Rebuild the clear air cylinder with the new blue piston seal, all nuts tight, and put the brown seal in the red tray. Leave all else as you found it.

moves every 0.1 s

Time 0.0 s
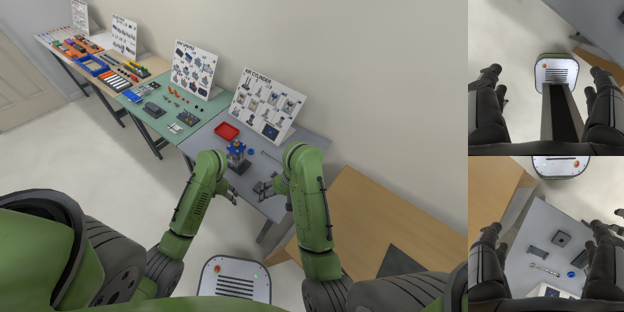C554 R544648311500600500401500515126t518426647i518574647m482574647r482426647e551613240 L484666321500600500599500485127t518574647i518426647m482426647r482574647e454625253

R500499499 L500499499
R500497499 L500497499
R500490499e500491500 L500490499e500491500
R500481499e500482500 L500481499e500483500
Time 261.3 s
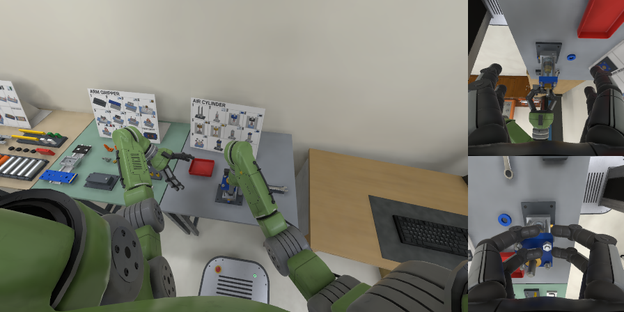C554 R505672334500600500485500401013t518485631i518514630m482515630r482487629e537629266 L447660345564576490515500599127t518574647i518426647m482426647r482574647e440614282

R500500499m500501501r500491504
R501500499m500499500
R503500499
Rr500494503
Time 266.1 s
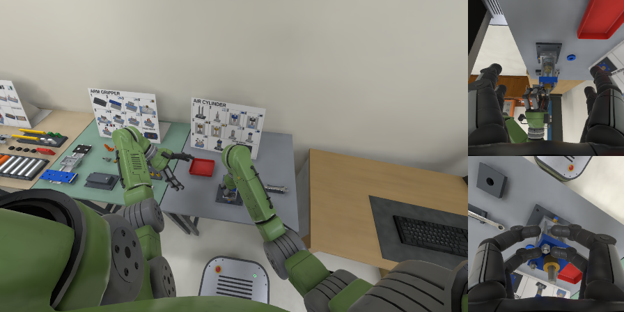C554 R503673329500600499407500463012t518486631i518514630m482514631r482486630e537634264 L447660345564576490515500599127t518574647i518426647m482426647r482574647e440614282

Rt500501498i500497498m500497498r500503498
Rt500501498i500497498m500496497r500504497
Rt500502498i500496498m500495497r500506497
Rm500495498
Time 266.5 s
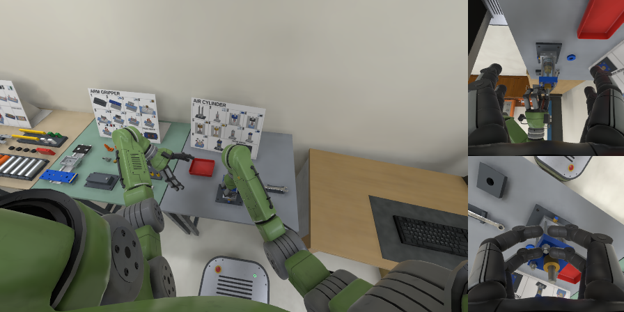C554 R503672329500600500407500463004t518490629i518509629m482512630r482487630e537634264 L447660345564576490515500599127t518574647i518426647m482426647r482574647e440614282

Rt500502500i500497499
Rm500494497r500507497
Rt500502500i500497499m500493497r500508497
Rt500502499i500497498m500492496r500509496
Rt500498502i500504503m500499501r500502501
Rr500503501
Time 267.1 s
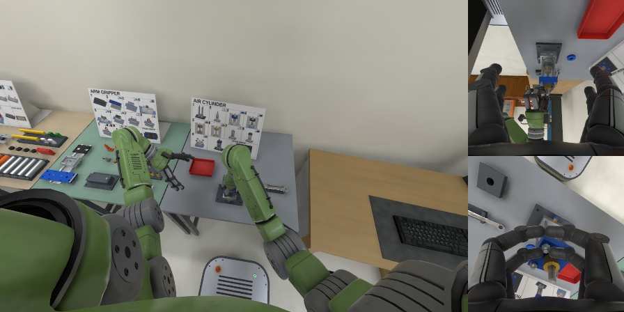C554 R503672330500600500407500463000t518491630i518507629m482511630r482488631e537634264 L447660345564576490515500599127t518574647i518426647m482426647r482574647e440614282

Rm500498501
hold
R500500499500500500500r500504499
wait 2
R501499499m500497499r500505498
hold
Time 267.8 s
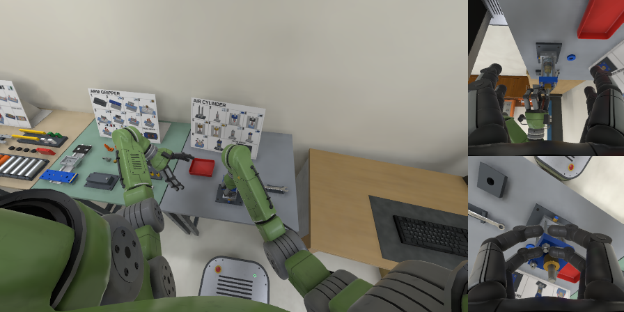C554 R503672330500600500407500463005t518490631i518510631m482511631r482488632e537634264 L447660345564576490515500599127t518574647i518426647m482426647r482574647e440614282

R500498499r500506498
hold
hold
Rm500497498r500506497
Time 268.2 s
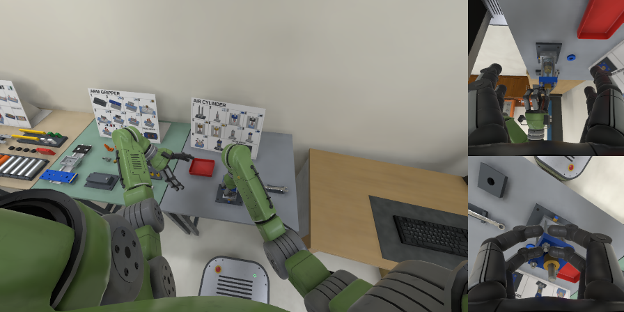C554 R503672330500600500407500463005t518490631i518510631m482511632r482488632e537633264 L447660345564576490515500599127t518574647i518426647m482426647r482574647e440614282

Rm500496498r500507496
hold
Rm500496497
Rr500508495
Rt500495500i500505500m500502497r500502495
Rr500501495
Rm500503498
Rm500503500r500500498
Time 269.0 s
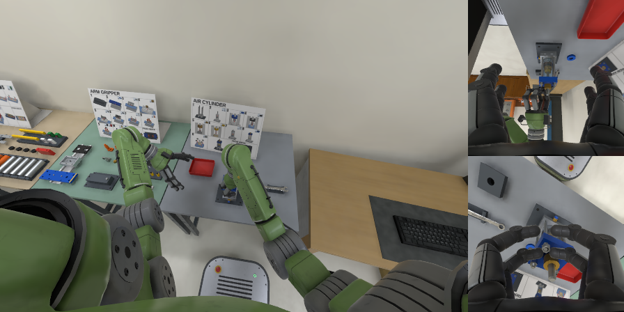C554 R503672330500600500407500464013t518485631i518514631m482512629r482488629e537633264 L447660345564576490515500599127t518574647i518426647m482426647r482574647e440614282

Rm500503502r500500499
Rr500497502
Rm500501501r500497503
hold
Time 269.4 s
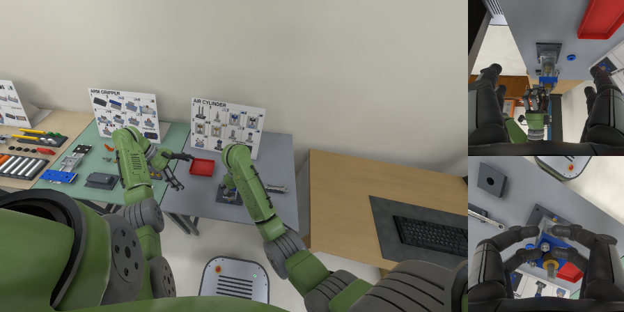C554 R503672330500600500407500463015t518485631i518515631m482516631r482486629e537633265 L447660345564576490515500599127t518574647i518426647m482426647r482574647e440614282

R502500499
R502502499
R501503499r500499500
hold
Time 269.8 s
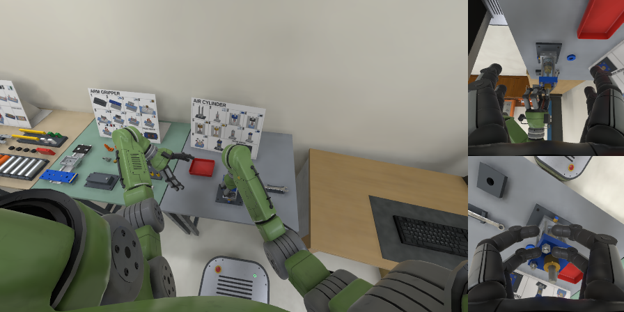C554 R503673330500600500407500464015t518485631i518515631m482516630r482485630e537634264 L447660345564576490515500599127t518574647i518426647m482426647r482574647e440614282

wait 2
Rt500505500i500495500m500495500r500505500
hold
Rt500505500i500495500m500495500
Rt500504500i500495500m500498500r500499500
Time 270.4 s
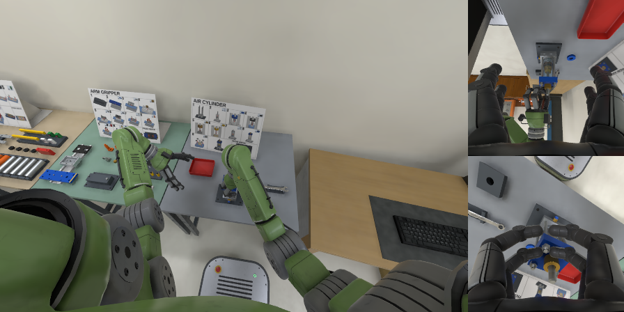C554 R503673330500600500407500463006t518489631i518511631m482512631r482487631e537634264 L447660345564576490515500599127t518574647i518426647m482426647r482574647e440614282

Rt500503500i500495500m500500499r500499500
Rt500504500i500495500
Rt500504500i500496500
Rt500501498i500497498m500497499r500504498
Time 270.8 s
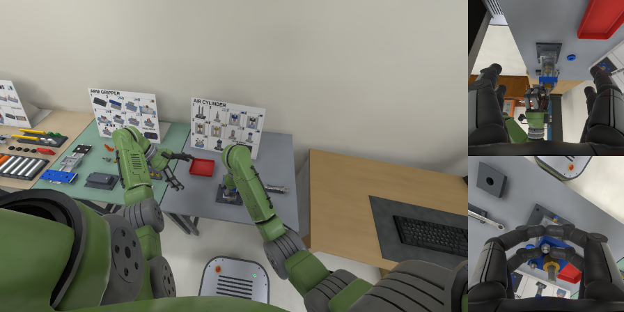C554 R503673330500600500407500463000t518493631i518507631m482512630r482486631e537634264 L447660345564576490515500599127t518574647i518426647m482426647r482574647e440614282

Rt500501497i500495496m500494498r500506497
Rt500503497i500494496m500493498r500507497
hold
hold
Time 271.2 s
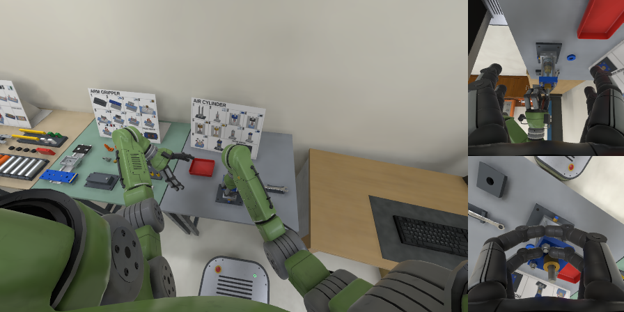C554 R503672330500600500407500463000t518493630i518505630m482511630r482487630e537634264 L447660345564576490515500599127t518574647i518426647m482426647r482574647e440614282

R502500499500492500500i500494497m500493497r500507497
R504500500500478500500t500504498i500493496m500492496r500508496
R506500502500468500500i500492496r500509496
R506500503500464500500t500505497i500492495m500491495r500510495
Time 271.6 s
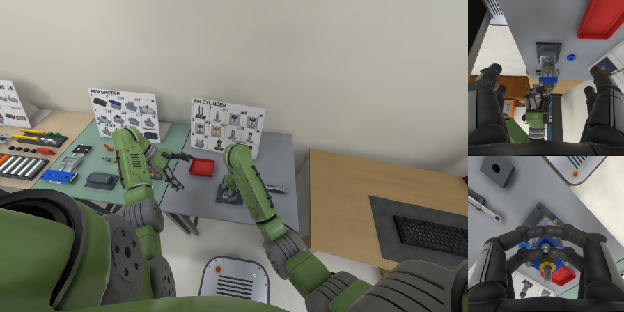C554 R504672330500600500420500440000t518493630i518505630m482511630r482488630e538633264 L447660345564576490515500599127t518574647i518426647m482426647r482574647e440614282

R505500503500464500500i500491495m500490495r500511495
R504500503501464500500t500506496i500490494m500489494r500511494
R504500504501464500500t500507496m500488494r500512494
R503500505500464500500i500489493m500487493r500513493
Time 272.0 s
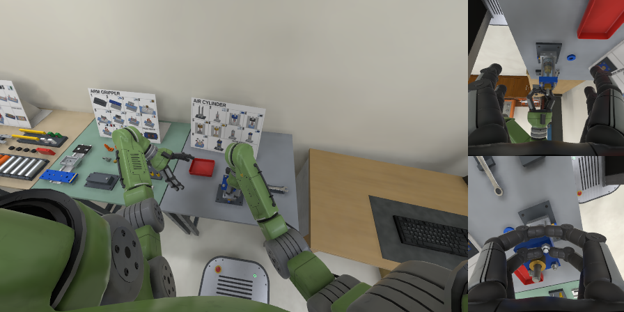C554 R506672332499600500460500408000t518494630i518504630m482511630r482488630e538631265 L447660345564576490515500599127t518574647i518426647m482426647r482574647e440614282

R503500504500472500500t500507495i500488492m500486492r500514492
R502500502501485500500t500508495r500514492
Ri500487491m500485490r500515491
Rt500509494i500486491m500484490r500516491
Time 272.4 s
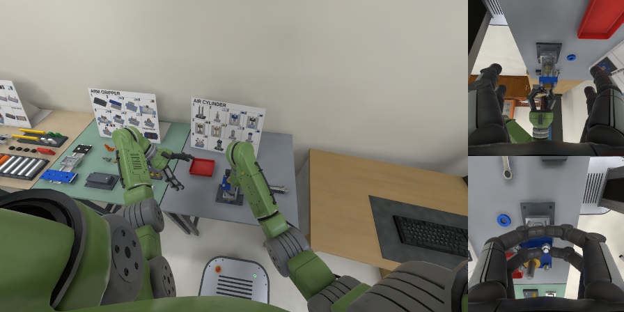C554 R506672333499600500486500401000t518494630i518504630m482511631r482488630e538630266 L447660346564576490515500599127t518574647i518426647m482426647r482574647e440614282

Ri500485490m500483490r500516490
Rt500507495i500488492m500485491r500515491
Rt500501498i500497496m500492495r500508495
Rt500493500i500507500m500501499r500499499
Rt500491501i500511501m500504500r500496500
Rm500505500
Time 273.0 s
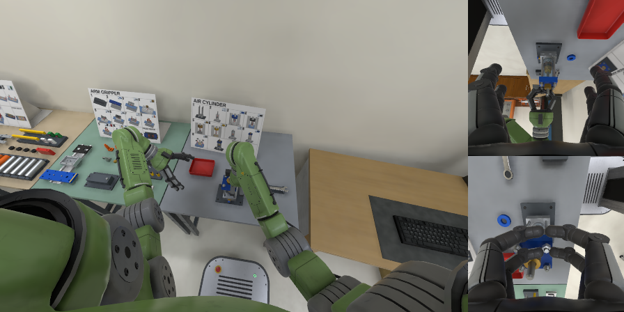C554 R506672333500600500486500401005t518488630i518509629m482513630r482488630e538630266 L447660346564576490515500599127t518574647i518426647m482426647r482574647e440614282

hold
Rm500502500
hold
Rm500499500
hold
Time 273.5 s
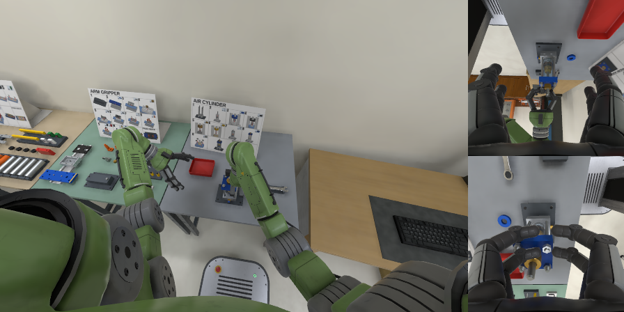C554 R506672333500600500485500401015t518484631i518515631m482516630r482484630e538630265 L447660345564576490515500599127t518574647i518426647m482426647r482574647e440614282

R500499497500508500500
R500499495500522500500
R499500494500532500500
R498500494499536500500
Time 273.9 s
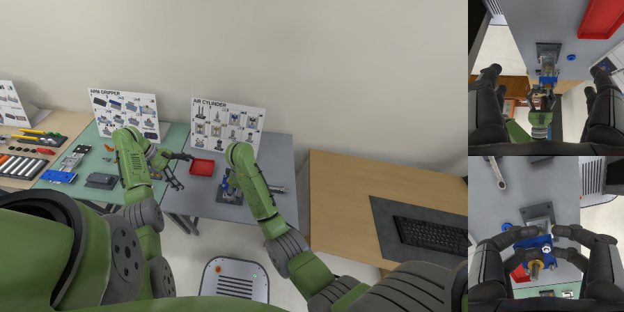C554 R506672332500600501466500406015t518484631i518515631m482515630r482484630e538631265 L447660345564576490515500599127t518574647i518426647m482426647r482574647e440614282

R498499494499536500500
R497499495500536500500
R497499496500537500500
R496500496500537501500
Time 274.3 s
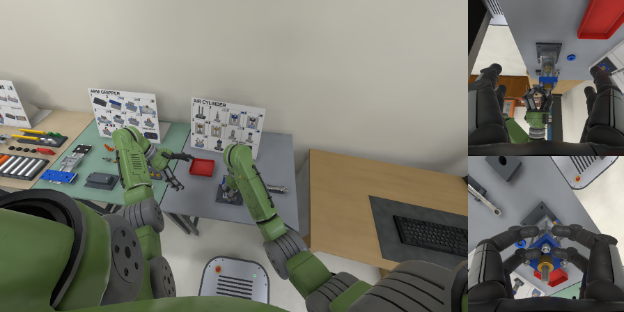C554 R505672330500600500424500435015t518484631i518515631m482515630r482484630e538633264 L447660345564576490515500599127t518574647i518426647m482426647r482574647e440614282

R497500496500528500500
R498499497500514500500
hold
R501499499
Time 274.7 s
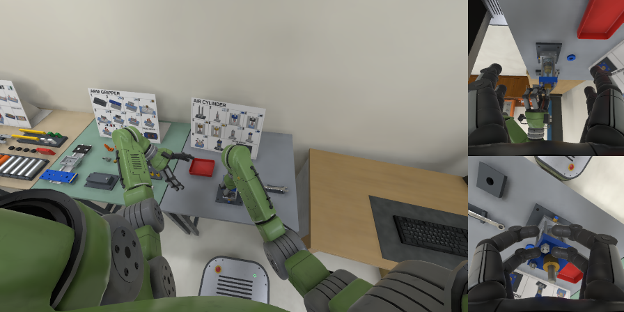C554 R503672330500600500407500464015t518484631i518515631m482515630r482484630e537634264 L447660345564576490515500599127t518574647i518426647m482426647r482574647e440614282

hold
Rt500505500i500495500m500495500r500505500
hold
Rt500505500i500495500m500495500r500505500
Rt500504500i500495500m500498500r500499500
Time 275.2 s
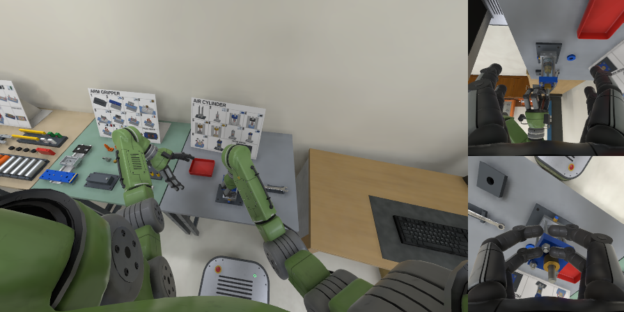C554 R503672330500600500407500463006t518489631i518511631m482512631r482487631e537634264 L447660345564576490515500599127t518574647i518426647m482426647r482574647e440614282

Rt500503500i500495500m500500499r500500499
Rt500503500i500495500m500500499
Rt500504500i500496500
Rt500504500
Rt500502498i500495497m500495498r500505498
